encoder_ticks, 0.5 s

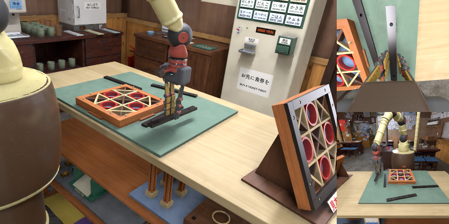R joints 35 19 42 84 0 33 -33, 495 -323 75, 1 0 -100, -5 -100 0, 23. Torso joints 280. Base. Camera -249 -889 507, 71 56 -42, 65 -76 8
2446,2265,2530,3006,2053,2427,1678,23,280,0,0,2048

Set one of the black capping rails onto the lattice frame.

2361,2155,2566,3129,2056,2383,1734,15,280,0,0,2048
